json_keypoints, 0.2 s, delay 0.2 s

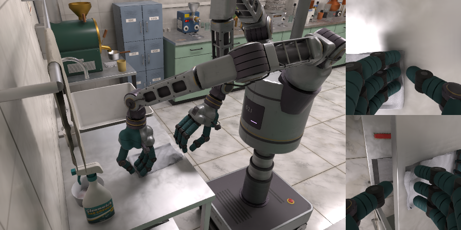R 550 -7 919, 51 0 -86, 86 1 51, 43, tips 0 -37 232, 37 34 234, 0 34 235, -37 34 235. L 830 7 892, 9 1 -100, 99 7 9, 10, tips 0 21 232, 37 -18 234, 0 -17 235, -37 -18 235. Camera 1034 856 1695, -36 -78 -52, -91 42 0
{"right": {"points": [488.8, -6.5, 1022.5, 523.2, -6.8, 903.3, 577.3, -6.3, 935.5], "thumb": [0.0, -37.0, 232.2], "index": [36.8, 34.3, 234.4], "middle": [0.0, 34.4, 234.5], "ring": [-36.8, 34.4, 234.6]}, "left": {"points": [818.7, 6.3, 1011.5, 844.6, 8.2, 893.4, 815.1, 6.0, 890.6], "thumb": [0.0, 20.7, 231.6], "index": [36.8, -17.8, 234.4], "middle": [0.0, -17.2, 234.6], "ring": [-36.8, -17.6, 234.7]}}

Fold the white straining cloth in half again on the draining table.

{"right": {"points": [510.1, -4.9, 1030.9, 528.2, -6.2, 906.6, 595.6, -5.5, 938.9], "thumb": [0.0, -45.4, 232.2], "index": [36.9, 42.5, 234.4], "middle": [0.0, 42.6, 234.5], "ring": [-36.9, 42.9, 234.6]}, "left": {"points": [818.3, 5.9, 1009.7, 844.6, 7.9, 891.6, 814.4, 5.7, 888.8], "thumb": [0.0, 20.0, 231.8], "index": [36.9, -17.8, 234.3], "middle": [0.0, -18.1, 234.6], "ring": [-36.9, -18.1, 235.1]}}
